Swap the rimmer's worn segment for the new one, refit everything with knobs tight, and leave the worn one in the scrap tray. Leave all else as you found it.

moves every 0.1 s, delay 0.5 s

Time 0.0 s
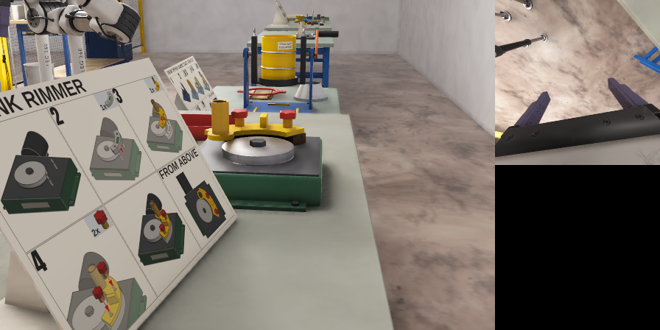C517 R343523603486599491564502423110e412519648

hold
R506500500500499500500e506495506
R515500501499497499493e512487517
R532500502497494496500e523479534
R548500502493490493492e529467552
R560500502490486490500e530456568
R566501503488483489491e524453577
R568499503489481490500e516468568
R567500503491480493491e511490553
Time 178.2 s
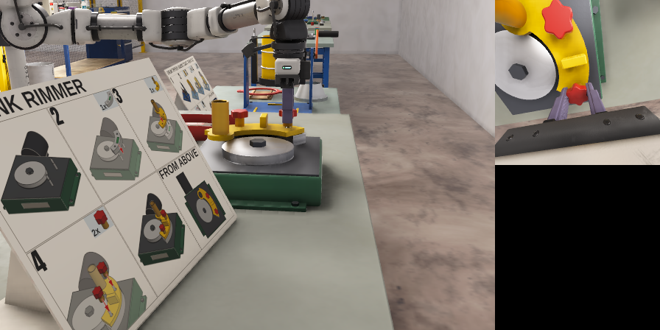C517 R521563531500600499534501594032e460519595

R499500501501563499500e500497502
R499500501501563499500
R499500501501563499500
R499500501501563499500e500497502
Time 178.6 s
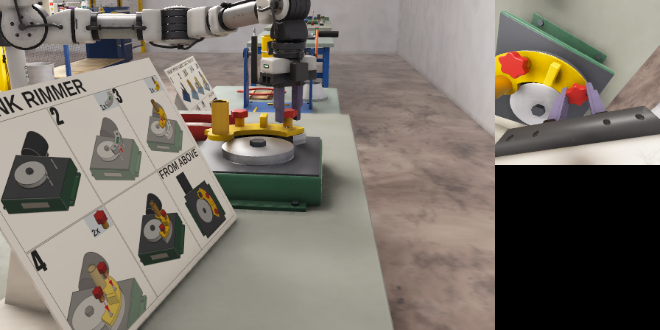C517 R521563531500600499594501535032e460518596

R499500501501564499500
R499500501501564499500
R499500501501563499500
R499500501501563499500
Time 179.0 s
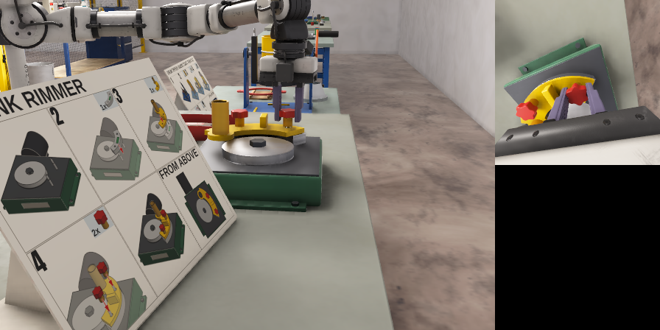C517 R521563531499600500587500451032e460517595

R499500501501560499514
R499500501501539499500
R499500501501517499500
hold
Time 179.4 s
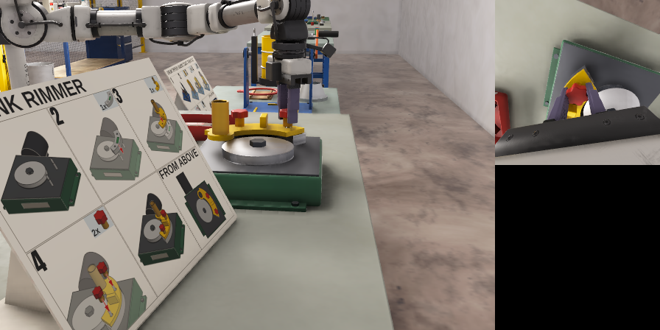C517 R521563531500600500518500402032e460517596

hold
hold
R500500500500496500500
R500500500500476500500
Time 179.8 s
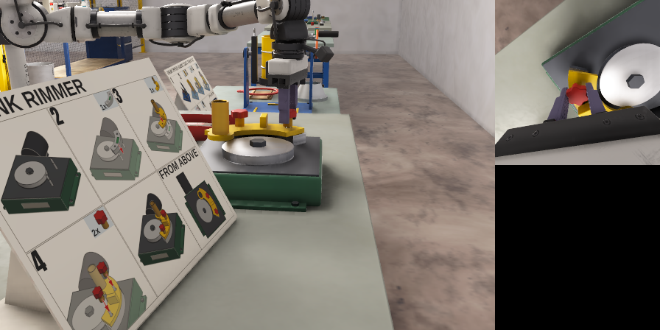C517 R521563531500600500454500411032e460517596

R500500500499454500500
R500500499499441500500
R501500499499438500500e500491502
R500500500500438500500
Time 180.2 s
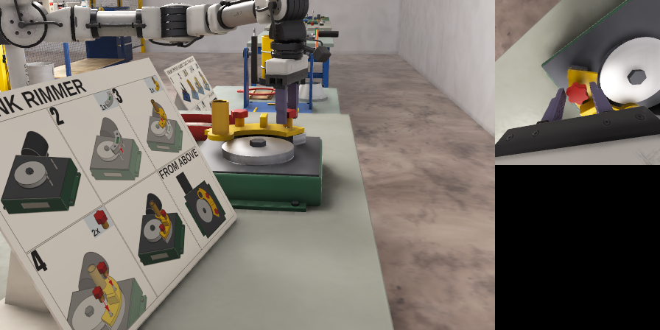C517 R521563531501600501453501412046e459517596

R500499501500438500500e500494502
R500500500500438500500
R501500500500438500500e500501500
R500500499500438500500
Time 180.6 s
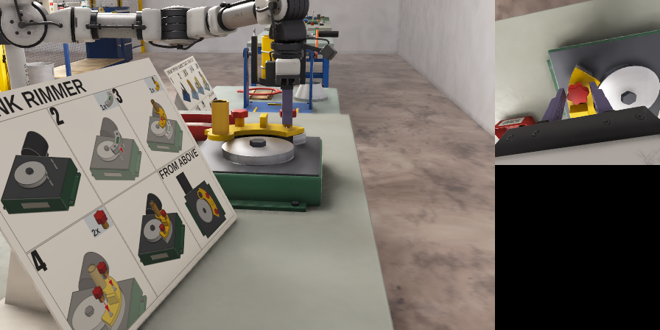C517 R521563531500600500526500403046e459518596

R500500500500438499500e500500501
R500500500500438499500
R500500501499438500500
R500500500499438500500e499503501
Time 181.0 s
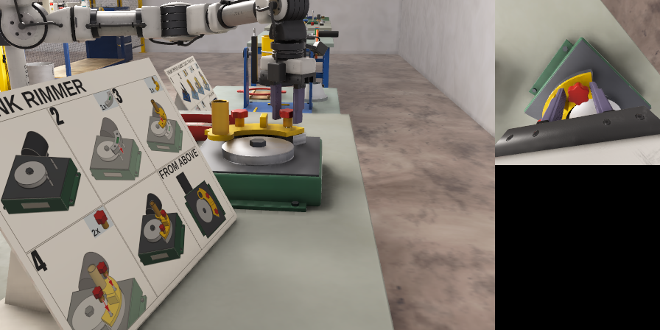C517 R521563531500600500585500448046e460517596

R500501500499438500500
R500500499500438500500
R499500499500438500500e500504498
R500500500500438500500
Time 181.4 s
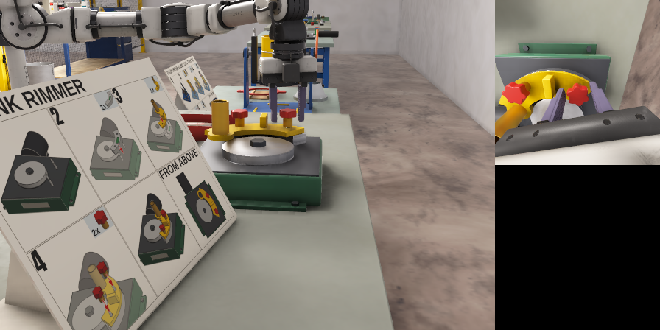C517 R521563531501600501595499532046e459518596

R500500501499438500500e500501501
R500500500499438500500
R500500500499438499500
R500501500500438500500e499504500
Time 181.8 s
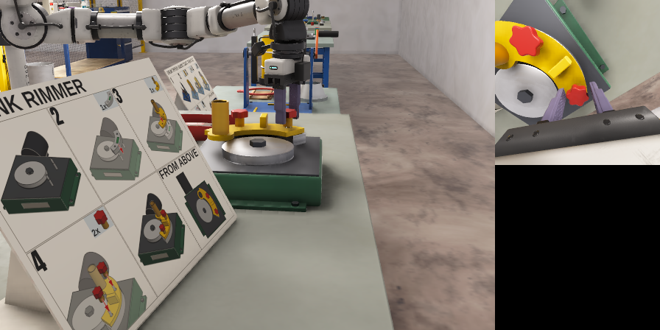C517 R521563531500600500536500593046e460519595

R500500500500438500500
R500499500500438500500e499501500
R500500500499442499460
R500500500499463499460
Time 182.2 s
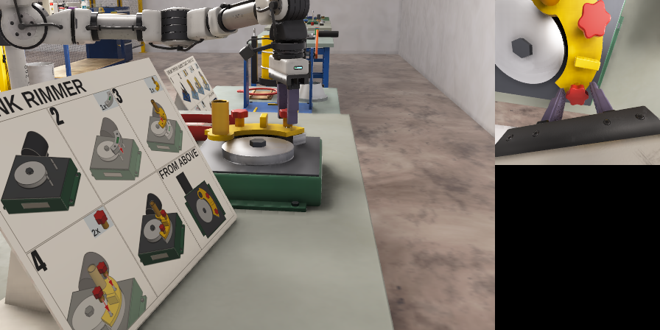C517 R521563531500600500452500588046e459521595

R500500500500485500460
hold
R500500500500500500464
hold
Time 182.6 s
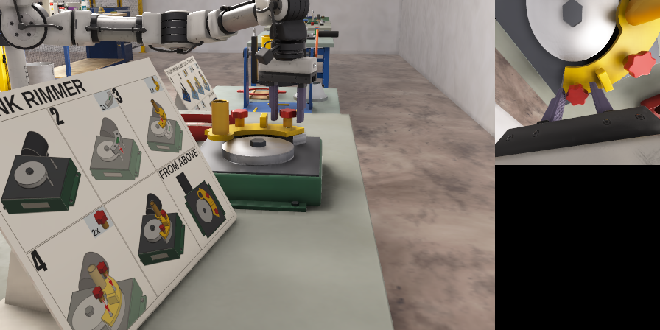C517 R521563531500600501402500520046e459522595

hold
hold
hold
hold
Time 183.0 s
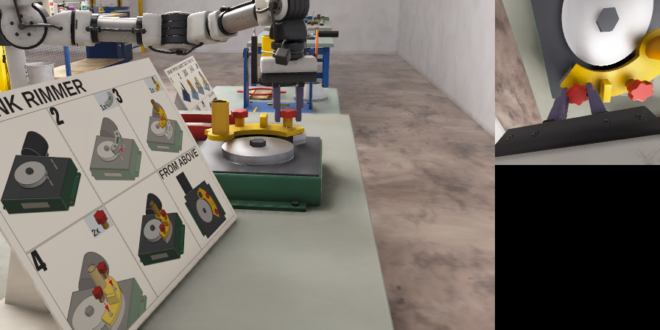C517 R521563531501600500400501497032e459522595

R499500500500524501500
R499500500501549501500e500496500
R499500500501562500500
R499500500501562501500e499495502
R499500500501562501500
R499500500501563500500e501494500
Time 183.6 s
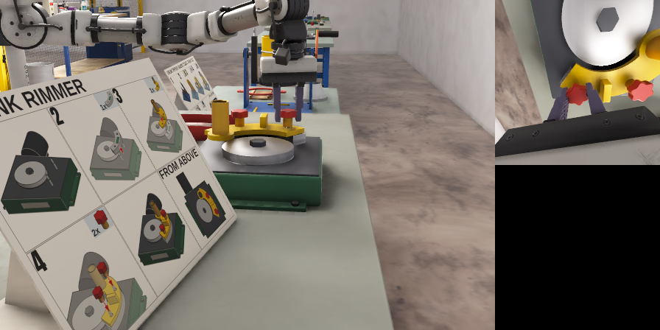C517 R521563531501600500400501507032e459522595

R499500500502563500500
R499500501502563500500
R499500501502562500500e500495500
R499500501502562500500
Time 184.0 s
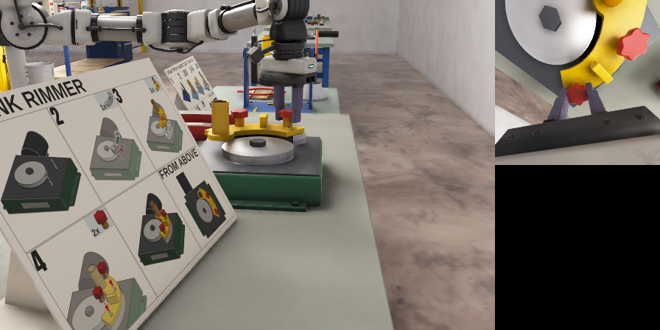C517 R521563531500600499450501586032e459521595

R499500501502563500500
R499500501502563499500e501495500
R499500501502563499500
R499500501502562499500
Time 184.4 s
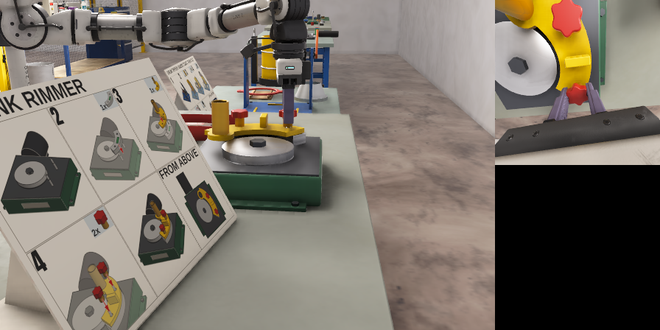C517 R521563531500600499524501597032e459520596

R499500501501562499500e501495501
R499500501501562499500
R499500501501563499500
R499500501501563499500e500499502
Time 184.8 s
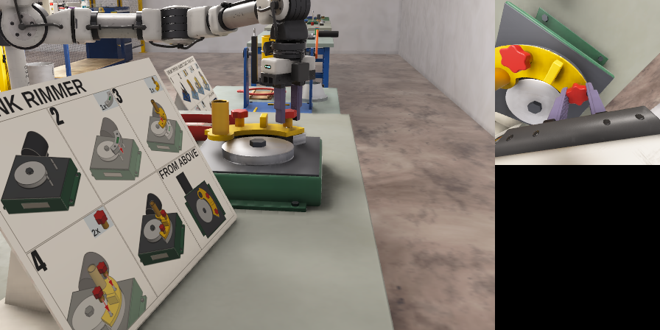C517 R521563531500600499590501544032e460518596

R499500501501563499500
R499500501501562499500e500497502
R499500501501562499500
R499500501501563499500
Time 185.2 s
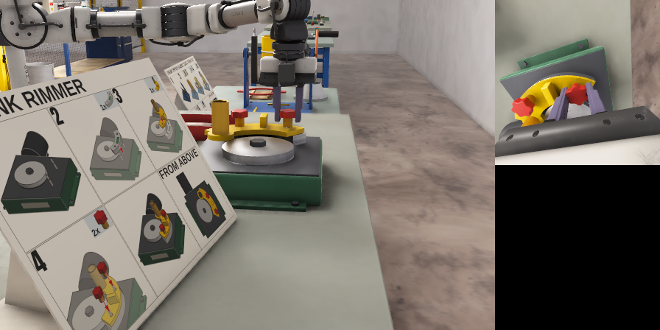C517 R521563531500600500592500460032e460517596

R499500501501563499500
R499500501501559500514
R499500501501538500500
R499500501501516499500
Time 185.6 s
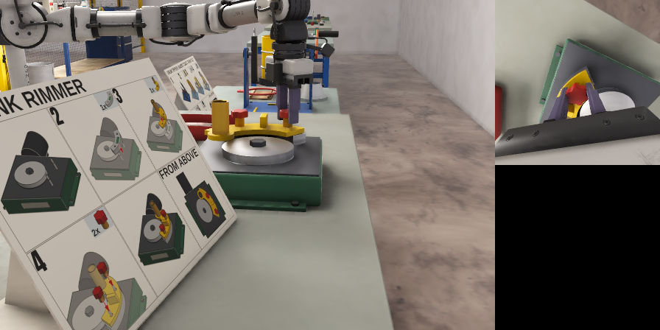C517 R521563531500600500528500404032e459516596

hold
hold
hold
R500500499500496500500
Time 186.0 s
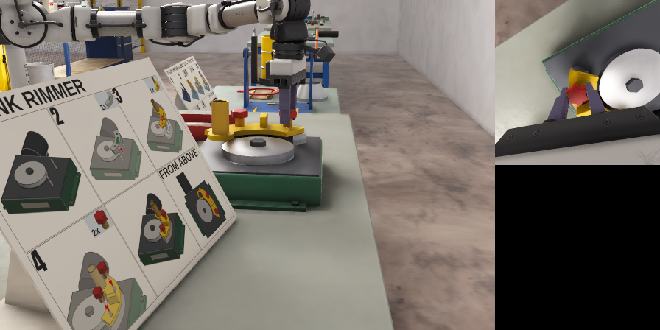C517 R521563531500600500455500411032e459517596

R500500499500476500500
R500500500499453500500
R500501500499441500500e500495502
R501500500500438500500
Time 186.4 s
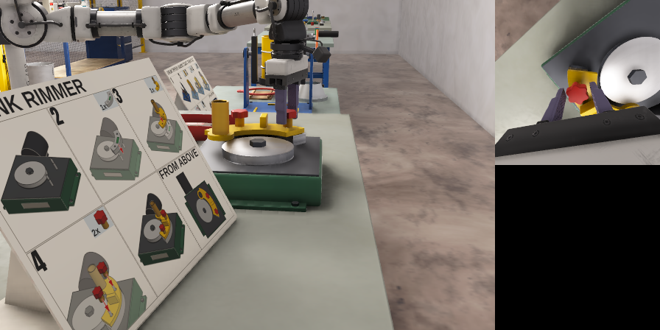C517 R521563531501600500453501412046e459517596

R500499500500438500500e501495499
R500500500499438500500
R500500501500438499500e500501502
R500500500500438500500
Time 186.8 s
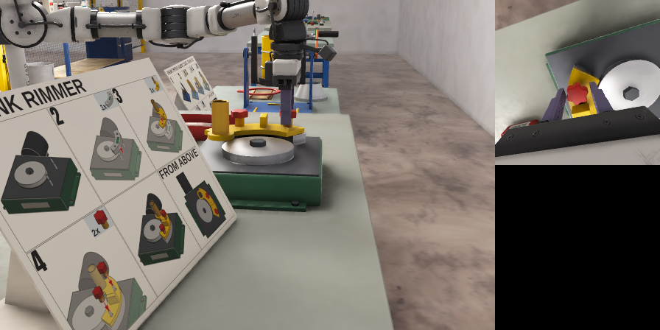C517 R521563531500600500504500400046e459518596

R500500499500438500500e500502498
R500500500499438500500
R500500500499438500500e500500501
R500500500499438500500
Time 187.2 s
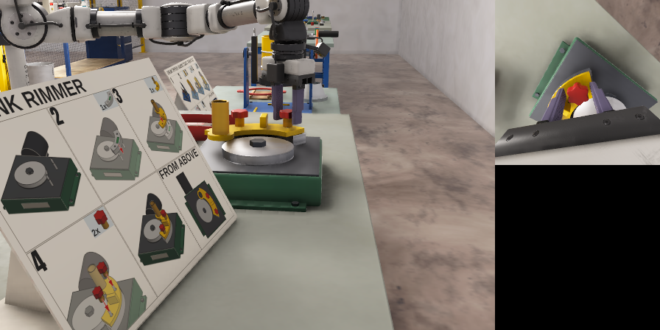C517 R521563531500600500579500439046e459517596

R500500500500438500500
R500500500500438500500e500502499
R500500500500438500500
R500500500500438500500
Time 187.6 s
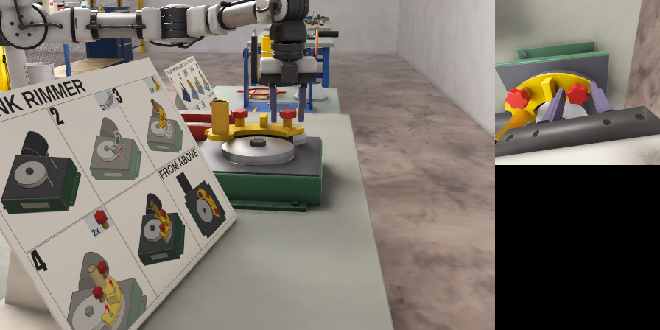C517 R521563531500600500595500532046e459518596

R500501500499438500500e500503500
R500500500499438500500
R500499500500438499500
R499500499500438500500e500504498
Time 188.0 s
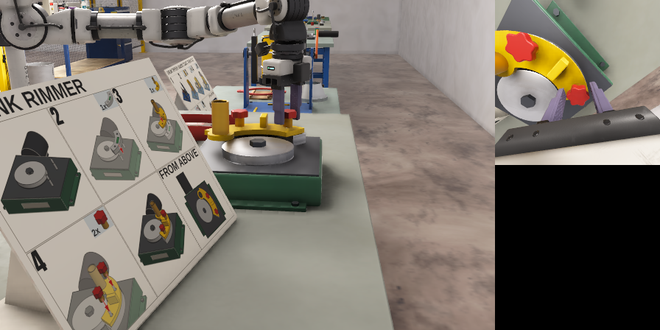C517 R521563531500600500546499589046e460519596

R500501500499438500500
R500500501499438500500e499502502
R500500500500438500500
R500499500500442499460
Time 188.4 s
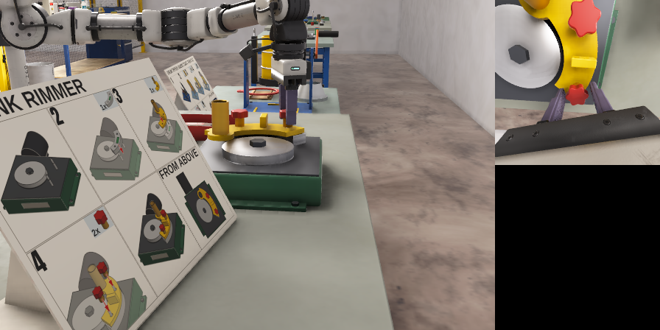C517 R521563531500600500462500592046e460520595

R500501500500463500460e500503499
R500500501500485500460
hold
R500500500500500500465
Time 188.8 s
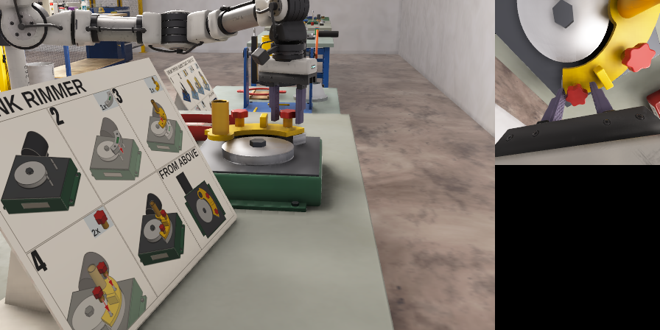C517 R521563531500600500405500530046e459521595

hold
hold
hold
hold
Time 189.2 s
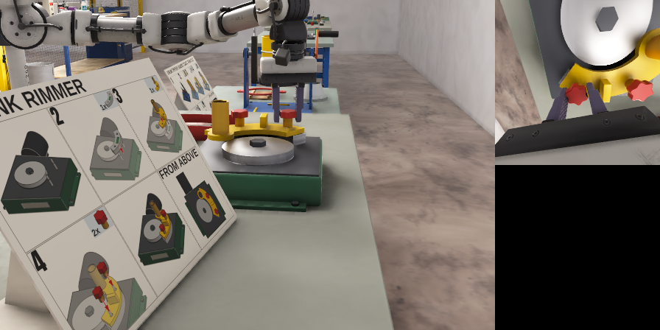C517 R521563531500600501400500497032e460522595

hold
R499500500500525500500
R499500500500549500500e500496503
R499500500500561500500
R499500500501562500500
R499500500501563500500e501495500
R498500500501564500500
R498500500501563500500
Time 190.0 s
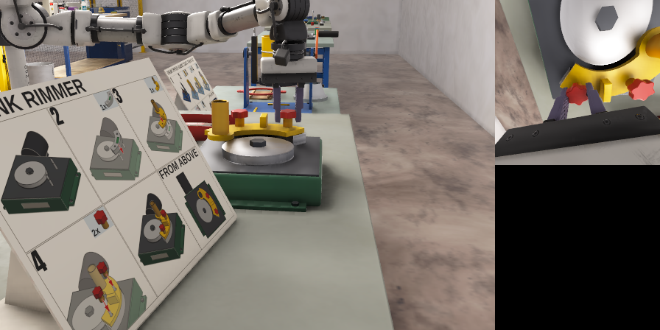C517 R521563531501600500402500518032e459522595

R498500500502563500500e501495499
R498500500502563500500
R498500501502563500500
R498500501502563500500e499496502
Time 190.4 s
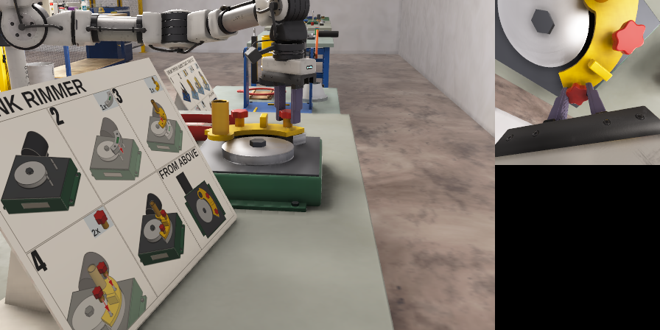C517 R522563531501600499449501586032e459520596

R498500501502563500500
R498500501502563500500
R499500501502564499500e500496502
R499500501501564499500
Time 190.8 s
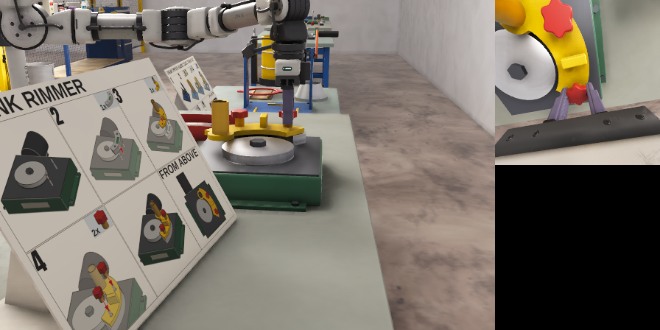C517 R522563531500600499533501594032e459519596

R499500501501563500500
R499500501501563499500e500497503
R499500501501563499500
R499500501501563499500
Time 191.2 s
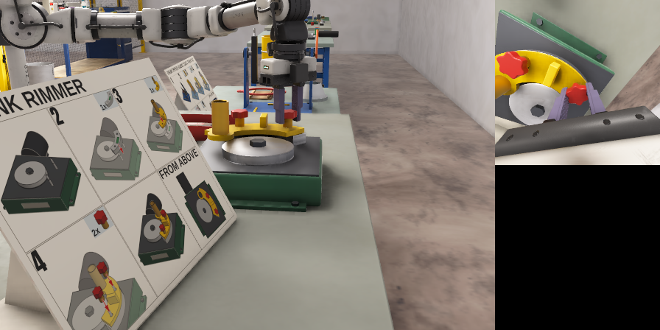C517 R521563531500600500597500524032e460518596

R499500501501563499500
R499500501501563499500
R500500501501563499500
R500500501501563499500
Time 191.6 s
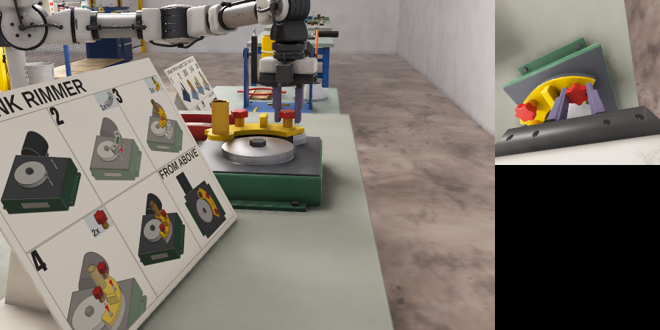C517 R521563531500600499587500450031e460517596

R500500501501559499514
R500500501501538499500
R500500501501516499500
Re499489504
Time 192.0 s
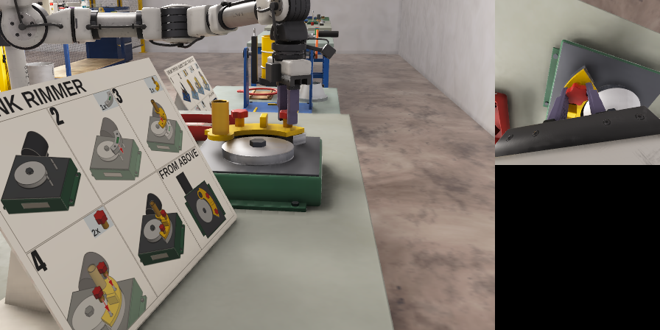C517 R521563531500600499518500402031e460518596

hold
hold
R500500499500496500500
R500500499500476500500
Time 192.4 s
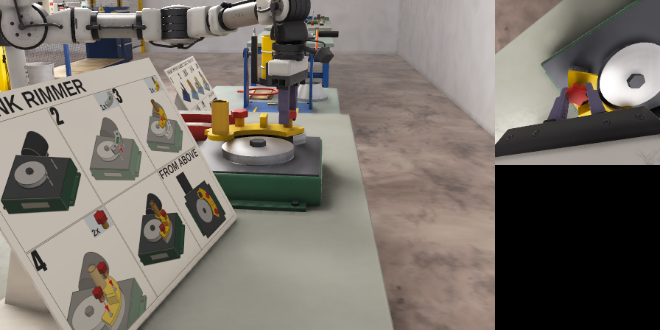C517 R521563531499600500454500411034e460518596

R500500500499453500500
R500500500499441499500e500496503
R500500500500438500500
R500499500500438500500e501496499
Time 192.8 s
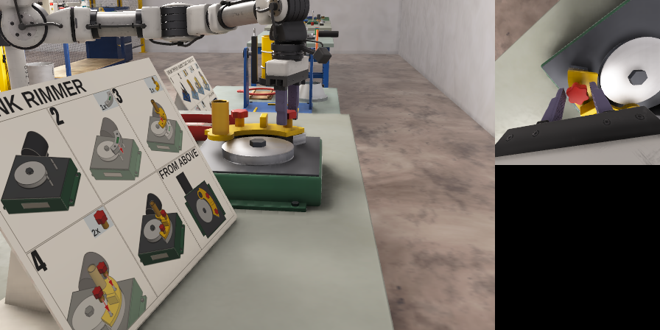C517 R521563531500600500453500412045e459517596

R500501500500438500500
R500500500500438499500e500501501
R500500500499438500500
R500499500499438500500e500500501
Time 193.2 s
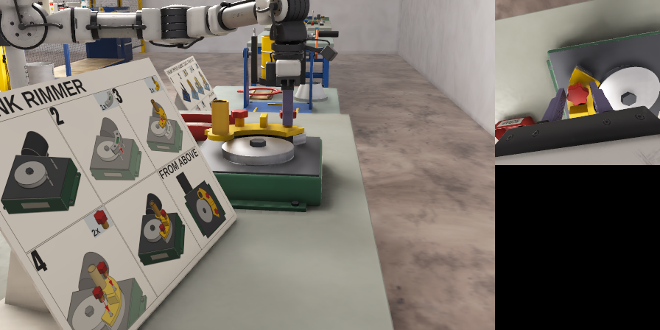C517 R521563531501600500515500401045e459516596

R500500500499438500500
R500500500500438500500
R500500500500438500500e500501499
R500501500500438500500
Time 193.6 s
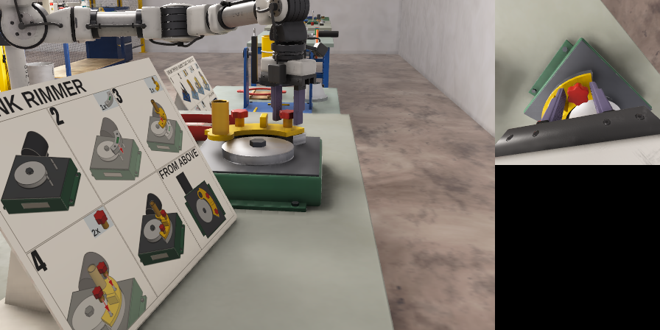C517 R521563531501600501585500448045e459517596

R500500500500438500500
R499501500499438500500e501503499
R500500500499438500500
R500500500499438500500
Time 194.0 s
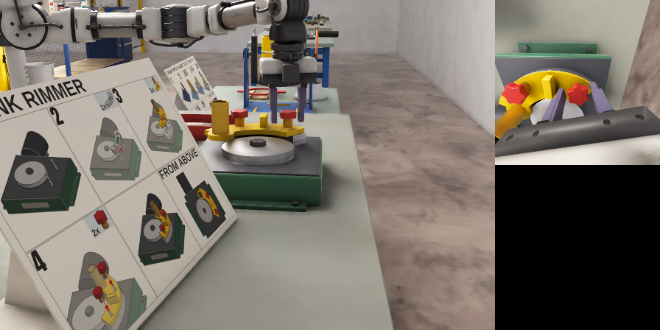C517 R521563531500600500595500532045e459518596

R500500500500438500500e500501499
R500500500500438500500
R500499500500438500500
R500499500499438500500e500505499
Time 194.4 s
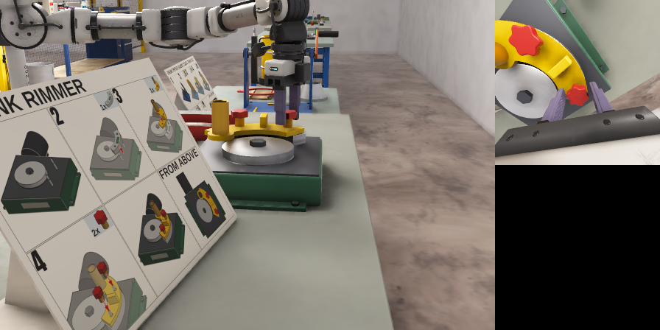C517 R521563531500600500536500593045e459519596

R500500500500438499500
R500501500500438499500e499503501
R500501499499443500460
R500500501499463500460
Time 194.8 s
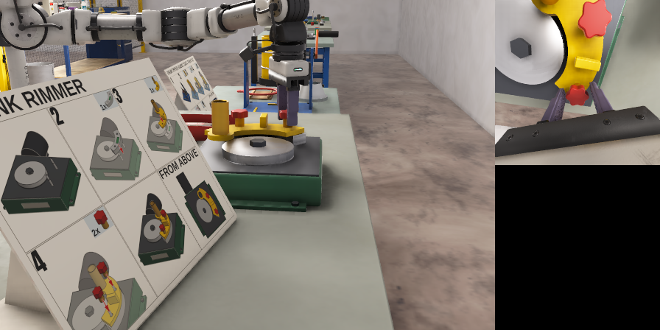C517 R521563531500600500452500588045e460521595

R500500500500484500460
R500500500
R500500500500500500465
hold
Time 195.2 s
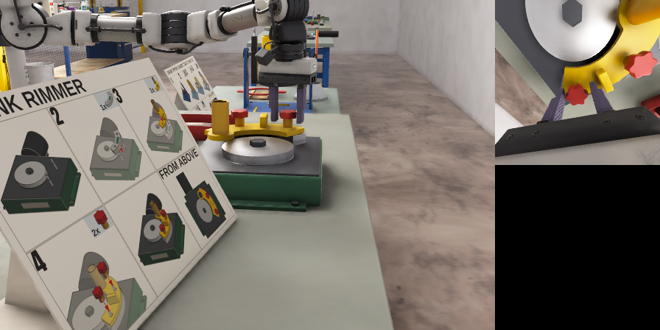C517 R521563531501600501402500520045e459522595

hold
hold
R499500500500523500500e500497502
R499500500500546500500
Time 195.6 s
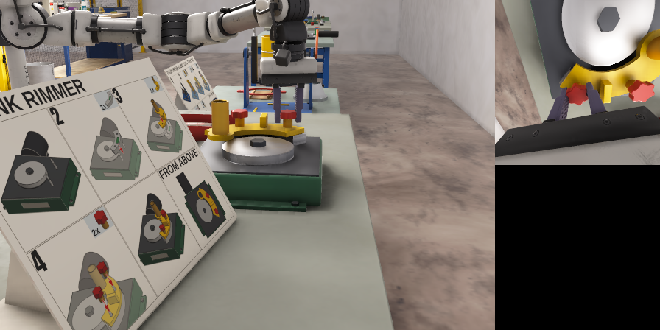C517 R521563531501600500400501496032e459523595

R499500500501558500500e500495502
R499500500501559500500
R499500500501559500500e501495500
R499500500501559500500
R499500500501560500500e500495501
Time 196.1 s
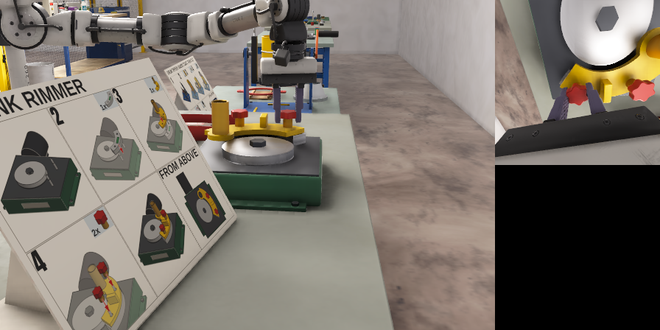C517 R521563531501600500401501516032e459522595

R499500500502560500500
R499500501502559500500
R499500501502559500500e500494500
R499500501502559500500
